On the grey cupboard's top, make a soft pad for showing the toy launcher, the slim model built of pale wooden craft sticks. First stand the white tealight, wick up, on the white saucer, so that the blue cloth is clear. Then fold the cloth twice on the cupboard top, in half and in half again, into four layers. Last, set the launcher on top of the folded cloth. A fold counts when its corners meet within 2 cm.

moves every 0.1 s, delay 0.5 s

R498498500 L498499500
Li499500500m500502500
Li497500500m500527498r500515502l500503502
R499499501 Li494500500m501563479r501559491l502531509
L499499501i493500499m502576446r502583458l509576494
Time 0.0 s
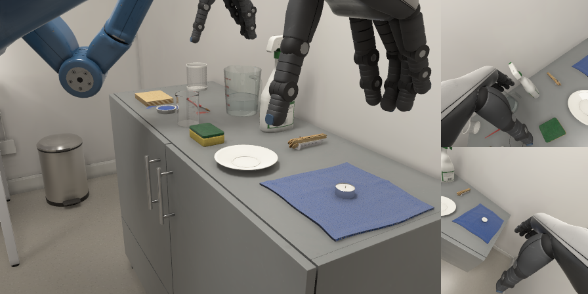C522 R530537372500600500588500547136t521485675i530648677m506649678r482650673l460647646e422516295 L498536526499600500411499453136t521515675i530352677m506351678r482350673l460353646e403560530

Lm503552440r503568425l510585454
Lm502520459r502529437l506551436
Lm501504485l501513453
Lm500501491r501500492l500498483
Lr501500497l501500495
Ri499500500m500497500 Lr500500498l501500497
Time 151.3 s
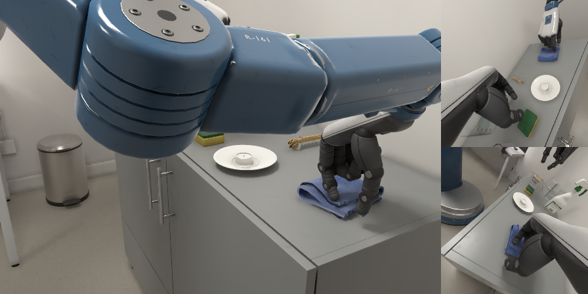C522 R554594414504600493451509587026t521533677i522600678m509562605r486557594l470555585e480519334 L487553502500600500400500506018t521461677i522407678m509438606r486443594l470445584e400501602

R499496500
R498492499
R496489498
R494489496e500494495
R490493493e498494492
R488497490
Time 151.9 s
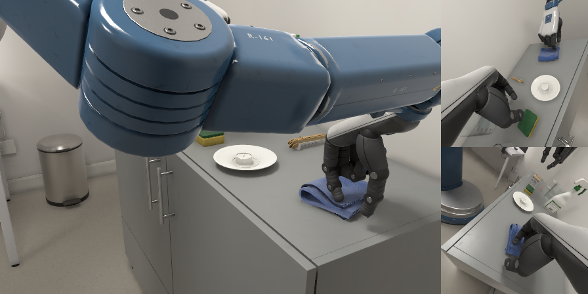C522 R555594414504600492451509587026t521533677i522600678m509562605r486557594l470555585e480519334 L487553502500600500400500506018t521461677i522407678m509438606r486443594l470445584e400501602

R487504491
R490508492
R493511495
R496509497
R498505499
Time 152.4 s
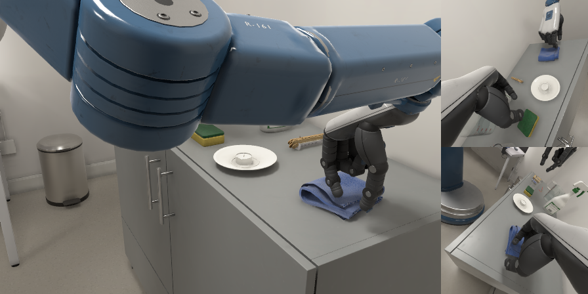C522 R552590412505600492451509587026t521533677i522600678m509562605r486557594l470555585e478515329 L487553502500600500400500506018t521461677i522407678m509438606r486443594l470445584e400501602

hold
hold
hold
R501501500
R503502499
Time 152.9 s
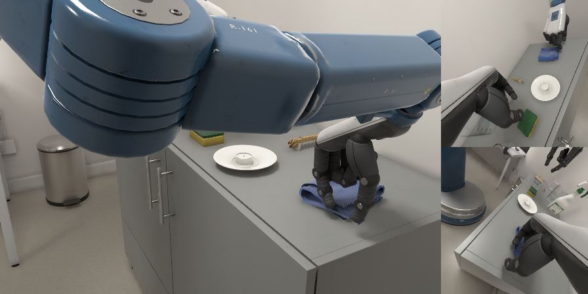C522 R549595409504600493451509587026t521533677i522600678m509562605r486557594l470555585e476516327 L487553502500600500400500506018t521461677i522407678m509438606r486443594l470445584e400501602

R505502499
R505500500
R504499501
R504497500500500499500
R504496499
R504496498
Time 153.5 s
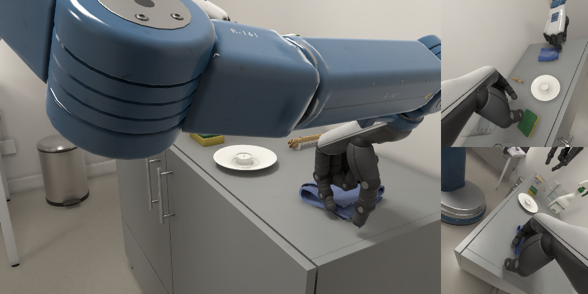C522 R550596408504600493451508587026t521533677i522600678m509562605r486557594l470555585e477517329 L487553502500600500400500506018t521461677i522407678m509438606r486443594l470445584e400501602

R504496497
R504495497
R503495497
R502496498
R501497498
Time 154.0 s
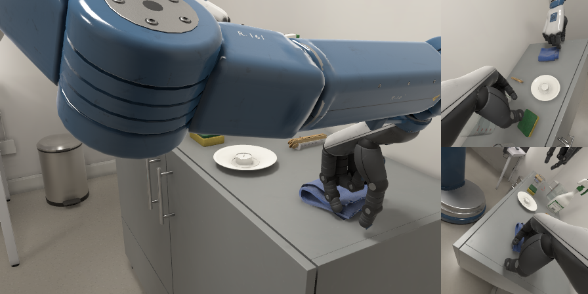C522 R553596408505600493451509587026t521533677i522600678m509562605r486557594l470555585e478517330 L487553502500600500400500506018t521461677i522407678m509438606r486443594l470445584e400501602

hold
R499499500
hold
hold
R499498499
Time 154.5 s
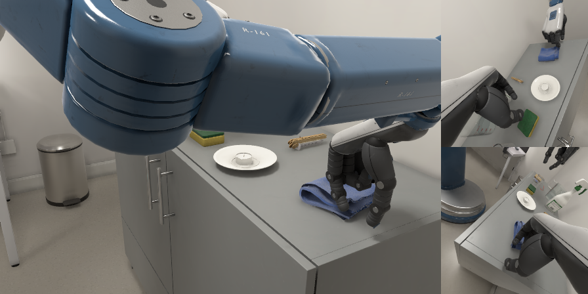C522 R555594407505600493451509587026t521533677i522600678m509562605r486557594l470555585e479516330 L487553502500600500400500506018t521461677i522407678m509438606r486443594l470445584e400501602

R499498497
R499498495
R497499495
R496499495
R495499495
R493497495
R492495496
